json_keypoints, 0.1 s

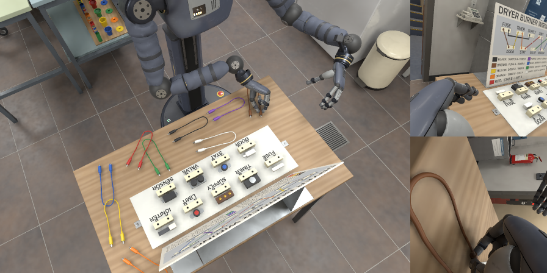R 432 72 12, 62 -34 -71, 49 87 1, 0, tips 15 39 121, 16 59 123, 6 44 68, -10 40 60, -21 40 54. L 538 236 140, -15 -79 -59, -96 25 -9, 96, tips 15 12 123, 21 -106 124, 4 -106 125, -13 -107 122, -28 -104 102. Camera 941 -442 1131, -42 20 -89, 51 86 -4
{"right": {"points": [357.5, 112.8, 96.5, 427.1, 63.0, 11.7, 436.9, 80.5, 11.9], "thumb": [14.6, 38.7, 121.5], "index": [16.0, 58.8, 123.3], "middle": [6.3, 43.6, 67.5], "ring": [-9.9, 39.7, 59.9], "little": [-21.3, 39.9, 54.0]}, "left": {"points": [556.9, 331.1, 210.5, 482.6, 250.5, 134.7, 594.3, 221.2, 144.9], "thumb": [15.0, 12.0, 123.1], "index": [21.1, -105.7, 124.2], "middle": [4.0, -106.2, 125.3], "ring": [-12.5, -106.9, 121.5], "little": [-28.1, -104.4, 102.2]}}

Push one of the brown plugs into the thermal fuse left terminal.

{"right": {"points": [358.6, 112.5, 94.6, 427.6, 62.3, 9.7, 437.4, 79.8, 9.7], "thumb": [17.6, 55.7, 115.5], "index": [18.8, 40.0, 116.1], "middle": [6.3, 43.6, 64.5], "ring": [-9.9, 40.7, 56.9], "little": [-20.9, 40.1, 52.7]}, "left": {"points": [557.4, 331.0, 210.3, 483.0, 250.5, 134.5, 594.8, 221.2, 144.7]}}
